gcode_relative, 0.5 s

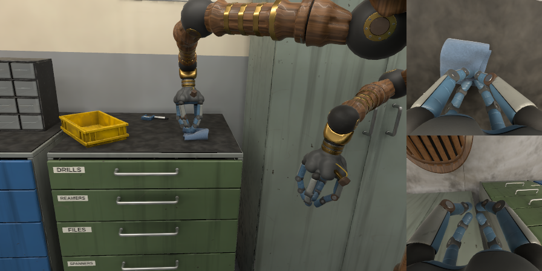R 271 229 867, 13 12 -98, 70 70 18, 20, tips 0 -20 179, 20 0 179, 0 20 179, -19 0 179. L 671 620 980, -25 -4 -97, -80 57 18, 11, tips 0 8 182, 12 -4 180, -1 -23 176, -17 -3 179. Camera -518 647 1344, 95 -7 -31, -6 -100 3

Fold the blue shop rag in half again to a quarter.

T1 G91 G1 X0.0 Y0.0 Z0.0 A0.0 B0.0 C0.0 S20.9
T2 G91 G1 X4.6 Y0.6 Z0.9 A-0.1 B0.1 C0.0 S50.4
T2 M100 (thumb) 0.0 16.3 -2.1
T2 M100 (index) 14.4 0.7 0.4
T2 M100 (middle) 0.1 -6.1 1.6
T2 M100 (ring) -13.3 0.6 0.7
